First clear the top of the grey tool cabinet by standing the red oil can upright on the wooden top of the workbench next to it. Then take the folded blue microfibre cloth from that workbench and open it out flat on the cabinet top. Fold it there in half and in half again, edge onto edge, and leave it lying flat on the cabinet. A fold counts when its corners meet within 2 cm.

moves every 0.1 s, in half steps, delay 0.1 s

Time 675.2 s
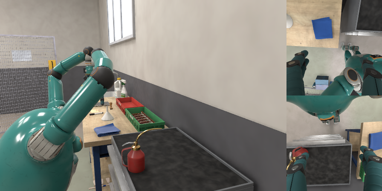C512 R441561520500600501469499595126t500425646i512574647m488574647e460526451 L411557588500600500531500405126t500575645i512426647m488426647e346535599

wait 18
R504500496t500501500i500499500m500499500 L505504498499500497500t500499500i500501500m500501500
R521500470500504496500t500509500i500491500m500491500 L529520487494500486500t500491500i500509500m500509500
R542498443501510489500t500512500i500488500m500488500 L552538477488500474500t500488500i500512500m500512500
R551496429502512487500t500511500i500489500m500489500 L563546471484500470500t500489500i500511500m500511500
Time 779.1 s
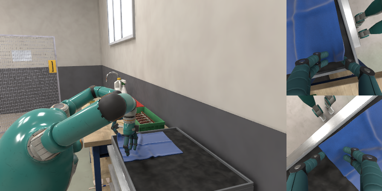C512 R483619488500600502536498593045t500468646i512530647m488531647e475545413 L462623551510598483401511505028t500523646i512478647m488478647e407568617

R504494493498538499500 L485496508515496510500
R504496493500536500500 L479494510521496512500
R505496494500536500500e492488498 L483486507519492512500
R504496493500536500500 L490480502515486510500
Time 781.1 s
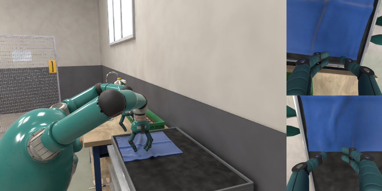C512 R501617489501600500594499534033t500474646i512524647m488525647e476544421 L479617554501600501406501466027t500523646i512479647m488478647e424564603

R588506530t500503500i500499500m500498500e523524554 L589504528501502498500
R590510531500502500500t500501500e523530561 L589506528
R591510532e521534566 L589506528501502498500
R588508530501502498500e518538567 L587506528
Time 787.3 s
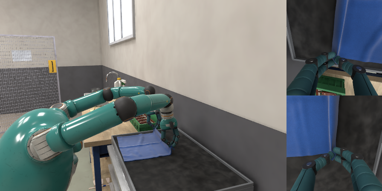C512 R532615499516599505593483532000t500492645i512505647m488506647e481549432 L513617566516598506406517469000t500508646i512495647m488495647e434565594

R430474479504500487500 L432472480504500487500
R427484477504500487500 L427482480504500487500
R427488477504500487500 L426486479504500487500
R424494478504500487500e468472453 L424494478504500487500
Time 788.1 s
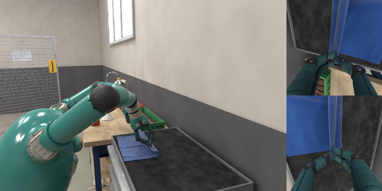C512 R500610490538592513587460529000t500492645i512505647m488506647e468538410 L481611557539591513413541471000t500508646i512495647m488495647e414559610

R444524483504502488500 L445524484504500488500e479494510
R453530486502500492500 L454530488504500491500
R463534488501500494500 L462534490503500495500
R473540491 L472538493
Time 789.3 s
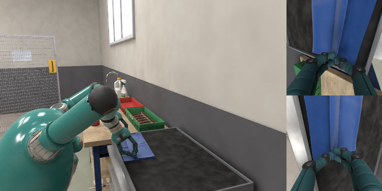C512 R485622485546587515583451528000t500492645i512505647m488507647e469539410 L466622552546588516417548472000t500508646i512495647m488494647e411562612

Rt500486500i500515499m500514499 L500496500t500514499i500485499m500485499
R500498500t500483501i500517500m500516500 Lt500516500i500483500m500483500
R498496499t500484502i500516501m500514501e494492499 L498496499t500516501i500485501m500485500
R486488497498500508500t500493501i500507501m500507501 L485490495498500508500t500507501i500493501m500493501
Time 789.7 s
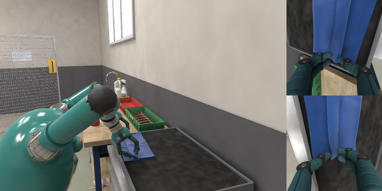C512 R485621485546587515583451527026t500478645i512521646m488521646e468538409 L466622552546588516417548472026t500522645i512480646m488479646e411561612

R474482494495498515500t500497500i500503500m500503500 L473482491495500515500t500501500m500498500
R474478498491494518500i500501500 L470476497493500519500i500501500m500501500
R481476511489488517500e501496503 L477474506493500519500i500501500m500501500
R491474527488478514500e513506513 L484470523494500517500
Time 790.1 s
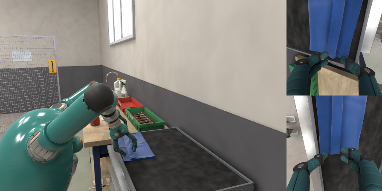C512 R480616485535593511587463534032t500475646i512524646m488523647e467536409 L460617552534593512412536470029t500524645i512478646m488478647e408558613

R499474538488470514500 L488468534495500515500
R502474541487468513500 L490468538494500517500
R503474544487468513500 L491468540496500518500
R503480544487468513500 L493472541496500516500
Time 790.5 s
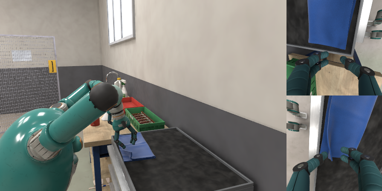C512 R479610494523597508579477557032t500475646i512524646m488524647e470537416 L457610560523597508408524469028t500523645i512478646m488478647e400557616

R503486548488468512500 L495476542496500513500
R501492552489466508500 L495480547496496509500
R498496553493464505500 L494482548497494505500
R497502556496464503500e510506552 L496486549498494504500
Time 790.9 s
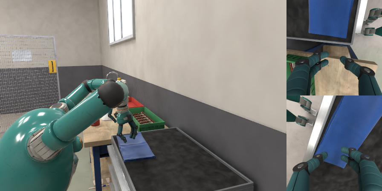C512 R479608505514599505563487577032t500475646i512524646m488524647e473538428 L456605570515599505407516467028t500523645i512478646m488478647e394558618

R496510558498462504500e509508554 L496488549498494504500
R496512558498462504500 L496490554501494503500
R497512561498464504500 L496492554499494502500
R497512561496464503500 L497492552499494502500
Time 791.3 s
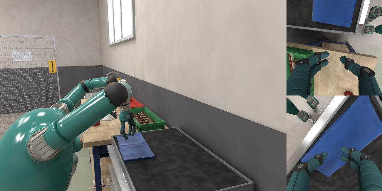C512 R478611518510599506539490591032t500475646i512524646m488524647e475541440 L455603581513599505408514462028t500523645i512478646m488478647e387559620

R495512560496464503500 L497490552499496502500
R495512560498462504500 L497492552498496504500e476498504
R496512558497464505500 L497492552498494504500
R495512560496464504500 L497492552499494502500
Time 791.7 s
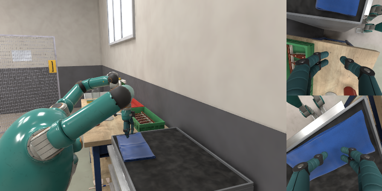C512 R477613529506600505516494599032t500475646i512524646m488524647e477545450 L455601591511599504409512459028t500523645i512478646m488478647e383559621

R495514560496464503500e492524565 L497492552499494502500
R494512562498462504500e489524562 L498490553499494502500
R495512560498464504500e487526563 L497490552499494502500
R497510561498464504500 L497492552499494502500
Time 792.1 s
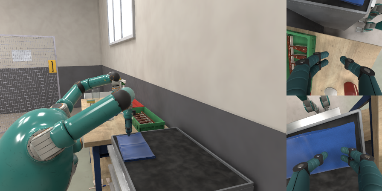C512 R475616544501600503485497599032t500475646i512524646m488524647e474552468 L454598604510599503412510454028t500523645i512478646m488478647e379560622

R497512556498466504500 L497494547498494504500
R497508534499478502500 L498496530
R499502511
hold
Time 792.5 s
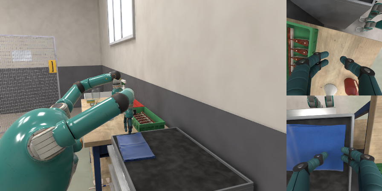C512 R475618552499600501468498595032t500475646i512524646m488524647e472557476 L453598611508600503413508452028t500523645i512478646m488478647e378561622

R501500498
R502504501
R508514502500504500500
R516526504500506500500
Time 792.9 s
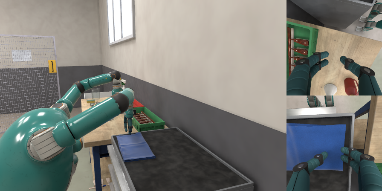C512 R475619552499600502469498595032t500475646i512524646m488524647e472558476 L453598611508600503413508452028t500523645i512478646m488478647e378561622

R518532504500506500500
R517530506500506500500
R509518504
R504506502500502500500
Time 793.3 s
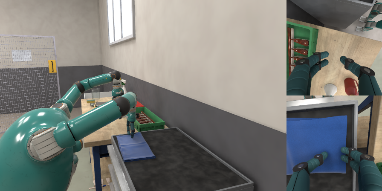C512 R479625553499600502473498596032t500475646i512524646m488524646e473562478 L453598611508600503413508452028t500523645i512478646m488478647e378561622

hold
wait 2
R500502500
R500504500
hold
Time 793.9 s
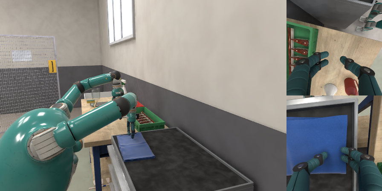C512 R479625553499600502473498596032t500475645i512524646m488524646e473562478 L453598611508600503413508452028t500523645i512478646m488478647e378561622

hold
R500504500m500501500
Rt500504500i500496500m500496500
R500504500t500505500
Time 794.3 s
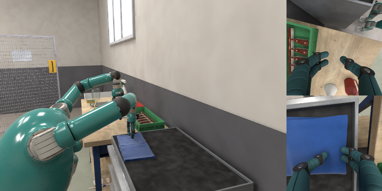C512 R479625553499600502473498596031t500475645i512524646m488523646e473562478 L453598611508600503413508452028t500523645i512478646m488478647e378561622

R500504500i500496500m500496500
Rt500505500i500496500m500496500
Rt500505500i500496500m500496500
R500506500t500505500i500496500m500496500
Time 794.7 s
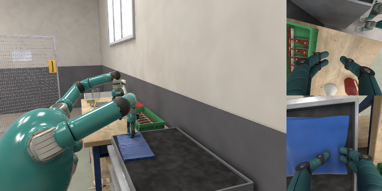C512 R479625553499600502473498596021t500481646i512519646m488519646e473562478 L453598611508600503413508452028t500523645i512478646m488478647e378561622

Rt500505500i500496500m500496500
Rt500505500i500496500m500496500
R500504500t500505500i500496500m500496500
Rt500505500i500496500m500496500
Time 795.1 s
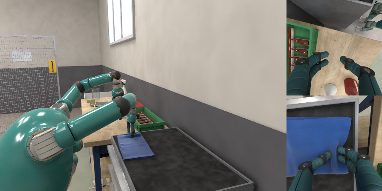C512 R479625553499600502473498596012t500486646i512515646m488515646e473562478 L453598611508600503413508452028t500523645i512478646m488478647e378561622

Rt500505500i500496500m500496500
Rt500505500i500496500m500496500
Rt500506499i500495500m500496500
Rt500501499i500495500m500495500
Ri500494500m500495500
Ri500494499m500494499
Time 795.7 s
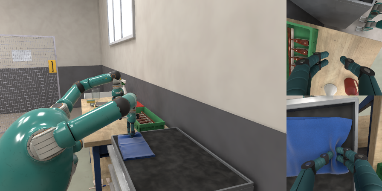C512 R479625554499600502473498596006t500487646i512510647m488510647e473562478 L453598611508600503413508452028t500523645i512478646m488478647e378561622

Ri500493499m500493499
Ri500493499
Rt500502499m500496499
Rt500502499i500498499m500498499
Rt500511495i500492496m500492496
R501504498t500519491i500486493m500485493
Rt500525487i500481490m500481491
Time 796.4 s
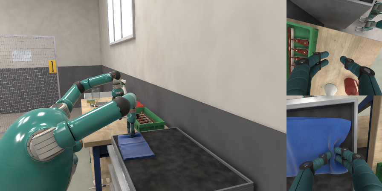C512 R479625553499600502473498596004t500486646i512507647m488508646e473562478 L453598611508600503413508452028t500523645i512478646m488478647e378561622

R503504499
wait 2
R500506500
hold
R501504498
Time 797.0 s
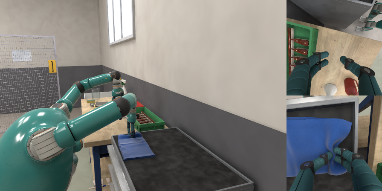C512 R479625553499600502473498596000t500488645i512505646m488505645e473562478 L453598611508600503413508452028t500523645i512478646m488478647e378561622

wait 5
R504490491514500503500
R507472481530500508500
R507464472535498511500
R506462470535498511500
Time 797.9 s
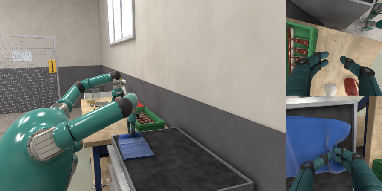C512 R480621551495599516474483595000t500488645i512505646m488505646e480561464 L453598611508600503413508452028t500523645i512478646m488478647e378561622

R508464466535500511500
R512466459535500511500e527510395
R513470451535498511500e521516390
R516472445535498511500e514522391
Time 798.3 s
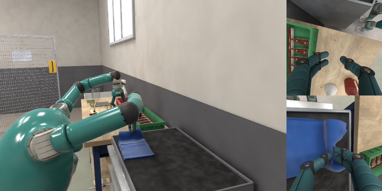C512 R481613543488590541475457587000t500489645i512506646m488506646e486563441 L453598611508600503413508452028t500523645i512478646m488478647e378561622

R516476441535498511500
R515480438535498511500
R518486433535500511500
R519490429535498511500 L500500500
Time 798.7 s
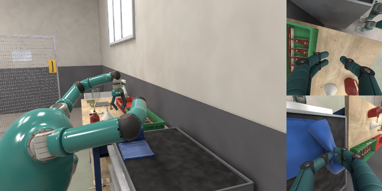C512 R485608531481575563478434572000t500489645i512506646m488506646e486571416 L453598611508600503413508452028t500523645i512478646m488478647e378561622

R520496427530498511500
R520500427529498510500e469542409
R519506427525498508500e465534418
R519512431520498505500
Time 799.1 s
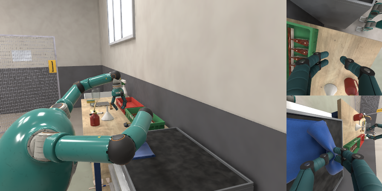C512 R489607515476557578483418555000t500490644i512506646m488506646e480581396 L453598611508600503413508452028t500523645i512478646m488478647e378561622

R518516437
R515524443504500502500
R512530454
R510534462
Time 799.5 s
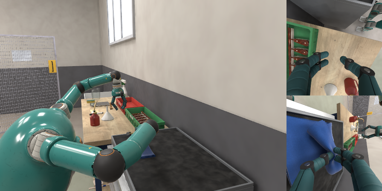C512 R493611501475551582484414549000t500490644i512506646m488506646e474585386 L453598611508600503413508452028t500523645i512478646m488478647e378561622

R508538470
R506538479
R504524488
hold
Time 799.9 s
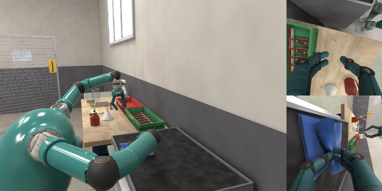C512 R494619496475551582484414549000t500490644i512506646m488506646e471587383 L453598611508600503413508452028t500523645i512478646m488478647e378561622

hold
hold
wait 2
R496500500
R492500498
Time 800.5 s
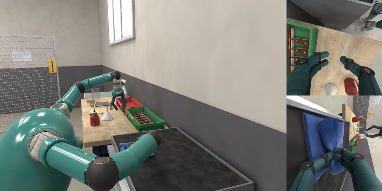C512 R494619495475551582484414549000t500490644i512506646m488506646e471587383 L453598611508600503413508452028t500523645i512478646m488478647e378561622

R493500496
R493500496t500521489e496492496
Rt500513493i500491495m500491495e498490499
R498498499t500498499i500506499m500506499
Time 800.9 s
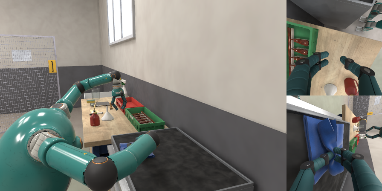C512 R493619495475551582484414549000t500490644i512506646m488506646e470586382 L453598611508600503413508452028t500523645i512478646m488478647e378561622

R498498499t500488501i500516501m500516501
R500496500t500486501i500518501m500517501
R500496500t500487501i500515501m500514501
R499496502t500494500i500507500m500506500
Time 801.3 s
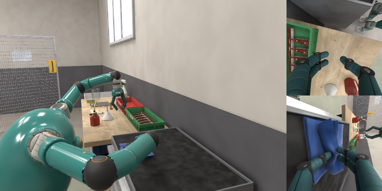C512 R493619495475551582484414549024t500479645i512520647m488520647e470585382 L453598611508600503413508452028t500523645i512478646m488478647e378561622

R500496500t500499500i500501500
R501496498m500499500
R504492487t500502500i500498500m500498500
R510484471t500506499i500495499m500495499
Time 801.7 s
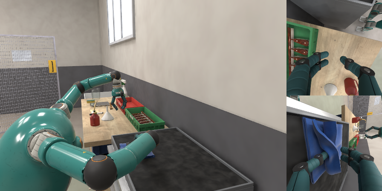C512 R493618494475551582484414549031t500476645i512523647m488523647e470585381 L453598611508600503413508452028t500523645i512478646m488478647e378561622

R513476455496502500500t500508498i500494498m500493498
R517468444488502501500t500505499i500495499m500495499
R519458431481504502500t500496501i500503501m500503501
R521448421475506501500
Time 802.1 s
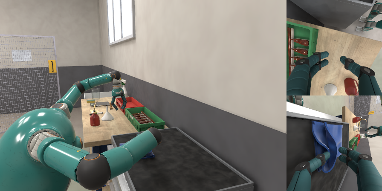C512 R496613485476555580485416552019t500482644i512518645m488518645e466581378 L453598611508600503413508452028t500523645i512478646m488478647e378561622

R523444418471508499500
R523442418470508501500
R521442417470508501500i500501500e486466497
R520448423473508500500e489472499
